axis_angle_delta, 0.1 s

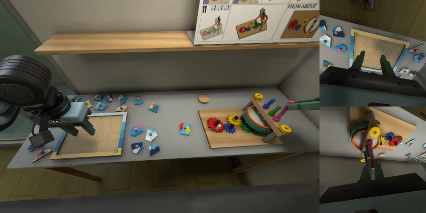R 420 -446 953, 51 29 -81, -51 86 -1, 11. L 393 238 892, 0 0 -100, 0 100 0, 45. Base. Head -3 52. Camera 211 -4 1237, 62 -3 -78, -5 -100 0

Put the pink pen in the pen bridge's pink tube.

right position: 0.1 0.0 -0.1; rotation: 0.05 1.00 0.00 0.8; gripper: 0.0
base: 0.0 0.0 0.0
head: -0.1 0.0
